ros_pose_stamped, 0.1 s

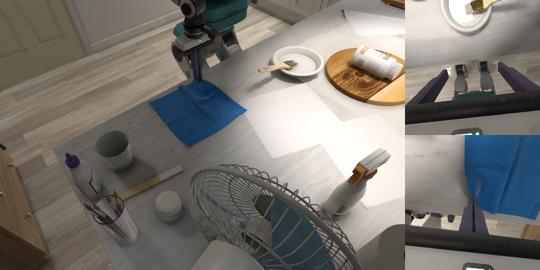R 396 -404 43, 0 0 -100, -1 -100 0, 2. L 371 -40 223, 0 0 -100, 0 -100 0, 128. Camera 1054 -862 658, -52 37 -77, 61 79 -4
right_pose: {position: {x: 0.3958, y: -0.4036, z: 0.0434}, orientation: {x: -1.000, y: 0.005, z: -0.002, w: 0.000}}
right_gripper: {position: 0.0024}
left_pose: {position: {x: 0.3705, y: -0.0404, z: 0.2228}, orientation: {x: 1.000, y: 0.000, z: 0.000, w: 0.000}}
left_gripper: {position: 0.1280}

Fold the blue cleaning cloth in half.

right_pose: {position: {x: 0.3951, y: -0.4097, z: 0.0533}, orientation: {x: -1.000, y: 0.004, z: 0.001, w: -0.001}}
right_gripper: {position: 0.0000}
left_pose: {position: {x: 0.3707, y: -0.0405, z: 0.2227}, orientation: {x: 1.000, y: 0.000, z: 0.000, w: 0.000}}
